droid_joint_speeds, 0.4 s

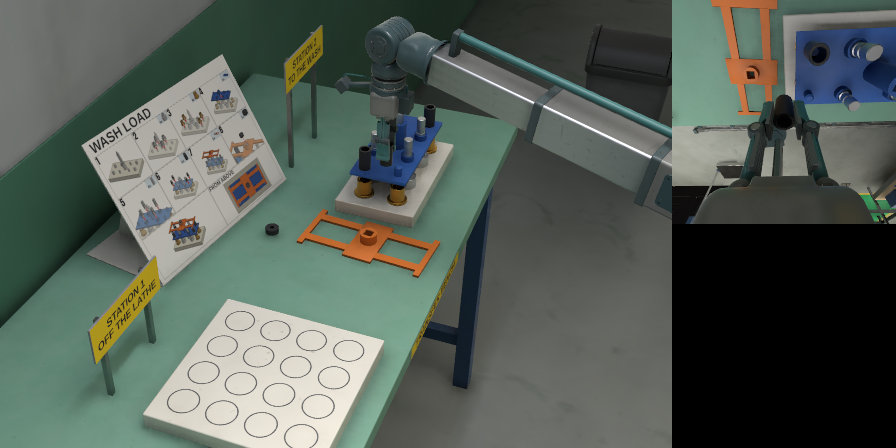R joints 21 98 188 188 0 -98 -16, 824 -295 149, 0 0 -100, -8 -100 0, 24. Torso joints 653. Base. Camera 464 1264 1138, 23 -77 -59, -96 -28 0

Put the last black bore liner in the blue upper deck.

[0.07, -0.08, -0.001, -0.001, 0.00, 0.08, -0.07, 1.00, 0.000, 0.000, 0.000, 0.000]
